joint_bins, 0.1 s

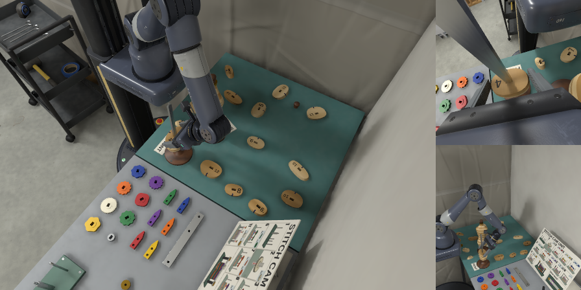R joints 25 52 93 -19 78 -15, 299 -187 125, -71 -2 -70, -3 100 0, 83. Torso joints 590. Base. Camera 727 -592 986, -28 44 -85, 84 55 1

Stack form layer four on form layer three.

128 129 127 128 128 128 185 128 128 128 128
